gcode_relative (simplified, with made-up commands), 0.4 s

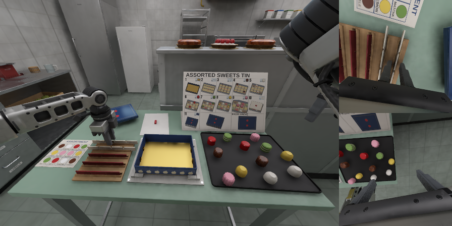R 382 -525 1070, 0 0 -100, 0 -100 0, 110. L 535 210 892, 0 0 -100, 99 -12 0, 22. Base. Camera 129 -9 1275, 84 -9 -54, -10 -99 0

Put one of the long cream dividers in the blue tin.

T2 G91 G1 X-0.1 Y-0.5 Z-1.0 A0.0 B0.0 C0.0 S0.0
